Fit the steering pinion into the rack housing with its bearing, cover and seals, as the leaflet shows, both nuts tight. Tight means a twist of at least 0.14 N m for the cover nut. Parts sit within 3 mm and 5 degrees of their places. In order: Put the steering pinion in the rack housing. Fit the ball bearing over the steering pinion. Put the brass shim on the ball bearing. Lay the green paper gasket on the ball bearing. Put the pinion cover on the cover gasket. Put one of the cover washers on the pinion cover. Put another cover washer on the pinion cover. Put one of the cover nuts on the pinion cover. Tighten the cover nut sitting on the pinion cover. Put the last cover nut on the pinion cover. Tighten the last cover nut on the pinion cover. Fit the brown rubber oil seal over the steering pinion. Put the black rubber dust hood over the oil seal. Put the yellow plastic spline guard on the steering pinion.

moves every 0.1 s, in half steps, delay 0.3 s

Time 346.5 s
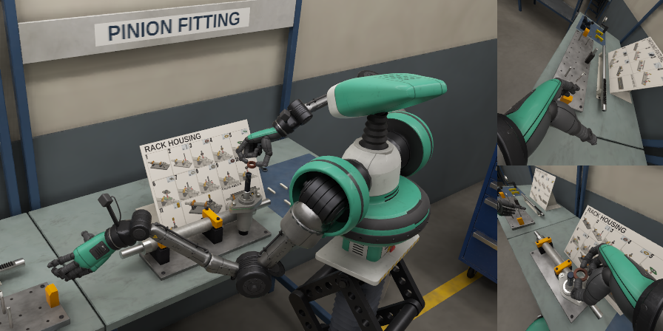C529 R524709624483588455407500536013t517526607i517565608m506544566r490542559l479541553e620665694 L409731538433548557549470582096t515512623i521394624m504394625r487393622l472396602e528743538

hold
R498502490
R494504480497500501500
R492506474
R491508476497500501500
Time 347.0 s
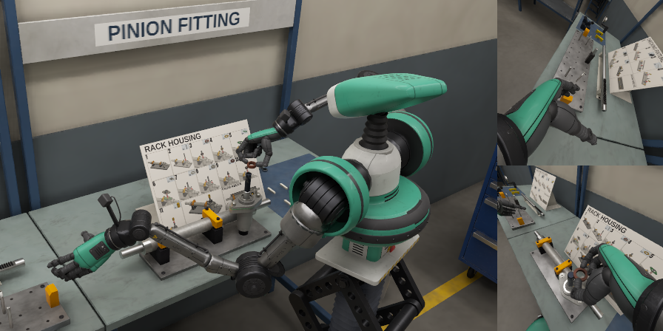C529 R524709624483588455407500536013t517526607i517565608m506544567r490542560l478541554e619665694 L409731538433548557549470582096t515512623i521394624m504394625r487393622l472396602e528743538

R494510484
R499510493499500502500
R501510498
R502514501
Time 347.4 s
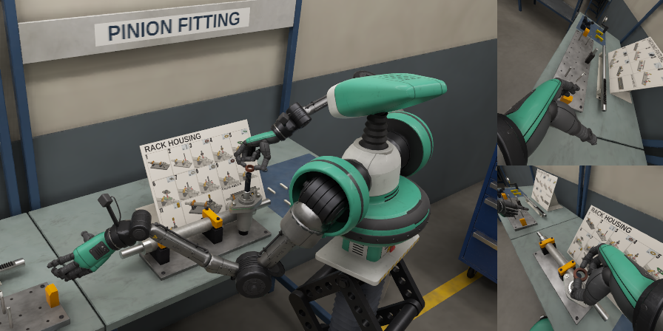C529 R523710620482587454407500536013t517526607i517565608m506544567r490542560l478541554e615666693 L409732538433548557549470582096t515512623i521394624m504394625r487393622l472396602e528743538

R500532500
R500550500
R500562500t499502499i501496499
R502564501e497526503
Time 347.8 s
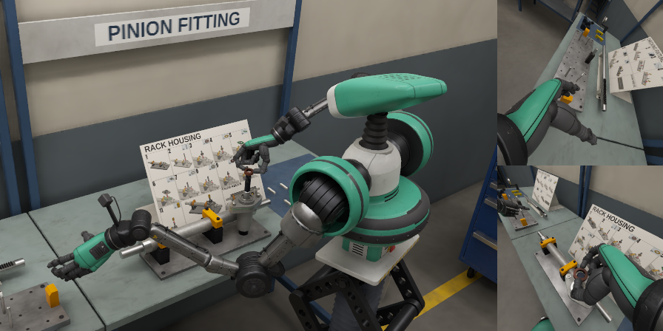C529 R522713618482587454407499535013t517526607i517565608m506544567r490542560l478541554e614667693 L409731538433548557549470582096t515512623i521394624m504394625r487393622l472396602e528743538

R502550501e496520500
R500530500
R500520500
R500518500
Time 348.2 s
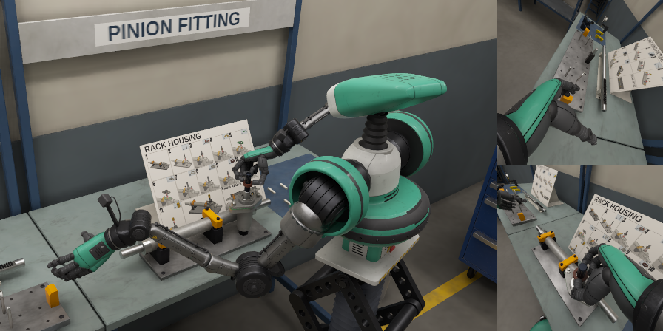C529 R522723618482587453406500535013t517526607i518566608m506544567r490542560l478541554e613673693 L409732538433548557549470582096t515512623i521394624m504394625r487393622l472396602e528743538

R501516498
R501512498
hold
hold
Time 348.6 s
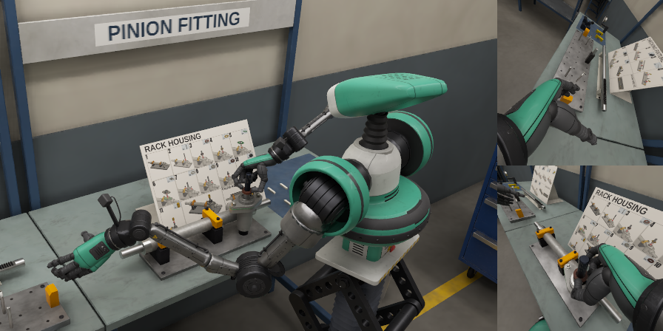C529 R522730619482587454407499535014t517526607i518566608m506544567r490542560l478541554e613676693 L409732538433548557549470582096t515512623i521394624m504394625r487393622l472396602e528743538

hold
R500508500t501504497i501494497
R500514500i501493497m500500498r499500498l500500499
R501518498t500505497m500500497l500501498
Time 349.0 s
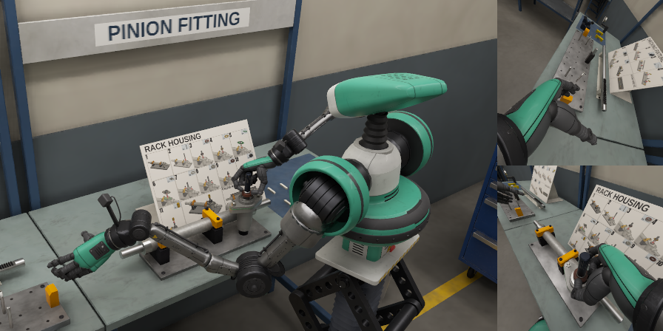C529 R522731619482587454407499536014t517526607i518566608m506544567r490542560l478541554e613677693 L409732538433548557549470582096t515512623i521394624m504394625r487393622l472396602e528743538

R501514498r500501497
Rt499504498m500501497l500501498
Rt500506498i501491496r500501498
R500504500t500507497i501490496
